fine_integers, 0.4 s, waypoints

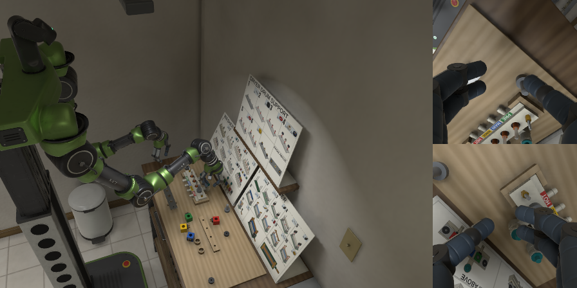R 624 -45 133, -8 5 -100, -86 51 9, 22, tips 0 -20 146, 12 19 147, -12 19 146. L 459 235 124, 0 -1 -100, 82 57 0, 39, tips 0 29 146, 12 -27 146, -12 -27 146. Base. Camera 172 -1090 1353, 31 70 -65, 92 -38 4
62384,-4476,13279,15306,-26842,-1245,2214,0,-2001,14577,1152,1917,14675,-1151,1927,14647,45911,23532,12416,14543,27781,-56,3875,0,2861,14552,1151,-2724,14648,-1151,-2724,14648,0,0,0

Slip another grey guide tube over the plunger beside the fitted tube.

68024,-13545,9537,15121,-26926,-1421,2268,0,-2009,14573,1151,1954,14671,-1151,1964,14643,45934,23491,12413,14546,27786,-52,3901,0,2901,14598,1152,-2757,14655,-1151,-2757,14655,10,10,2
